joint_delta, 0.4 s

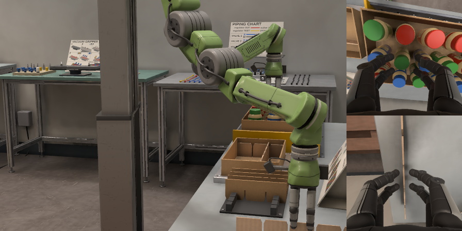R joints 52 24 20 37 150 98 21, 394 -596 3, 0 0 -100, 21 98 0, 20, tips 18 -17 147, 18 19 147, -18 19 147, -18 -19 147. L joints 24 0 27 90 111 158 -9, 441 359 136, 0 0 -100, 11 99 0, 44, tips 18 30 147, 18 -30 147, -18 -30 147, -18 30 147. Torso joints 843. Base. Camera 174 -1771 474, -6 98 -19, 100 6 -1

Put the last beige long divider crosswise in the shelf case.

R501516473487515465514486t500508500i500492500m500492500r500508500 L500499501500499501499501t500500499i500500500m500500500r500500500 B500500500
